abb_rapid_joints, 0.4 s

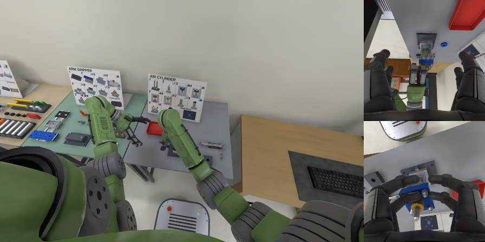R joints -42 8 33 73 118 151 85, 417 110 148, 0 0 -100, 26 97 0, 14, tips 18 -15 131, 18 14 130, -18 16 130, -18 -16 130. L joints 34 -12 79 32 142 165 -96, 449 281 202, 0 -65 -76, 100 0 0, 126, tips 18 74 147, 18 -74 147, -18 -74 147, -18 74 147. Torso joints 814. Base. Camera 105 13 831, 58 8 -81, 14 -99 0
T_ROB_R: MoveAbsJ [-42.4,7.9,32.6,73.4,117.9,150.5,85.1], vmax, fine, tool0;
T_ROB_R: g_MoveTo 13.8;
T_ROB_R: Set_thumb [18.4,-15.4,130.5];
T_ROB_R: Set_index [18.4,14.4,130.5];
T_ROB_R: Set_middle [-18.4,16.0,130.2];
T_ROB_R: Set_ring [-18.4,-15.6,130.1];
T_ROB_L: MoveAbsJ [33.5,-11.9,78.6,32.4,142.1,165.1,-96.5], vmax, fine, tool0;
T_ROB_L: g_MoveTo 126.1;
T_ROB_L: Set_thumb [18.4,74.0,146.6];
T_ROB_L: Set_index [18.4,-74.1,146.5];
T_ROB_L: Set_middle [-18.4,-74.1,146.5];
T_ROB_L: Set_ring [-18.4,74.1,146.5];
Set_torso [814.0];
Set_base [0.0,0.0,0.0];

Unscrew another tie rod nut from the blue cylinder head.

T_ROB_R: MoveAbsJ [-42.6,11.4,27.7,75.3,116.8,151.8,103.7], vmax, fine, tool0;
T_ROB_R: g_MoveTo 14.8;
T_ROB_R: Set_thumb [18.4,-15.7,130.6];
T_ROB_R: Set_index [18.4,15.1,130.7];
T_ROB_R: Set_middle [-18.4,15.8,131.1];
T_ROB_R: Set_ring [-18.4,-15.4,130.1];
T_ROB_L: MoveAbsJ [33.5,-11.8,78.5,32.4,142.2,165.1,-96.4], vmax, fine, tool0;
Set_base [0.0,0.1,0.0];
